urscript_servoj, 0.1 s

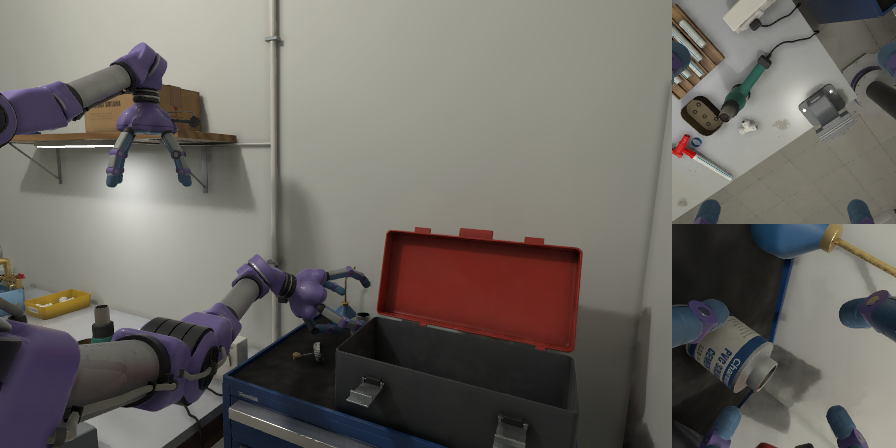R joints 60 -18 35 -47 -75 107, 926 -205 1060, 67 -62 -41, 9 -48 87, 130, tips 0 -75 179, 74 0 179, 0 75 179, -75 0 179. L joints 114 0 4 106 164 -164, 735 258 1389, 0 0 -100, 0 -100 0, 195, tips 0 110 179, 110 0 179, 0 -110 179, -110 0 179. Camera -38 -531 1433, 92 35 -15, 36 -93 1
servoj([1.0402, -0.3084, 0.6034, -0.8281, -1.3014, 1.8751]) # right
rq_move(85) # right
set_thumb([0.000, -0.075, 0.179]) # right
set_index([0.074, 0.000, 0.179]) # right
set_middle([0.000, 0.075, 0.179]) # right
set_ring([-0.075, 0.000, 0.179]) # right
servoj([1.9859, 0.0000, 0.0764, 1.8509, 2.8553, -2.8612]) # left
rq_move(0) # left
set_thumb([0.000, 0.110, 0.179]) # left
set_index([0.110, 0.000, 0.179]) # left
set_middle([0.000, -0.110, 0.179]) # left
set_ring([-0.110, 0.000, 0.179]) # left

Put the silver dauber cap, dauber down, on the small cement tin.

servoj([1.1075, -0.2877, 0.6158, -0.5143, -1.4165, 1.5931]) # right
set_ring([-0.076, 0.000, 0.179]) # right
servoj([1.9853, 0.0000, 0.0774, 1.8500, 2.8568, -2.8624]) # left
